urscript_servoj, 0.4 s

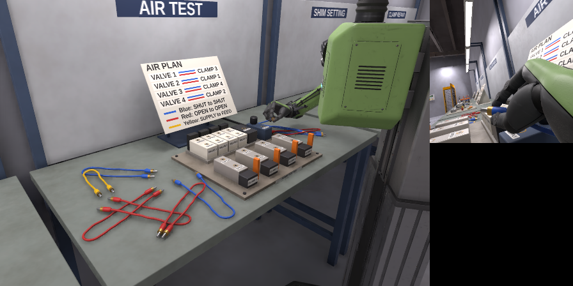R joints -30 63 56 97 94, 271 -442 959, 18 92 -34, 75 10 65, 0, tips 15 36 124, 23 59 128, 5 33 90, -10 40 106. Torso joints 732. Base. Camera 217 802 1361, 22 -89 -39, -97 -25 0
servoj([-0.5215, 1.1051, 0.9735, 1.6974, 1.6474])
rq_move(255)
set_thumb([0.015, 0.036, 0.124])
set_index([0.023, 0.059, 0.128])
set_middle([0.005, 0.033, 0.090])
set_ring([-0.010, 0.040, 0.106])
set_torso([0.732])
set_base([0.000, 0.000, 0.0000])

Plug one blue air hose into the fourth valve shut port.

set_thumb([0.017, 0.063, 0.114])
set_index([0.021, 0.048, 0.124])
set_middle([0.006, 0.033, 0.091])
set_ring([-0.010, 0.035, 0.101])
set_base([0.000, 0.000, 0.0001])
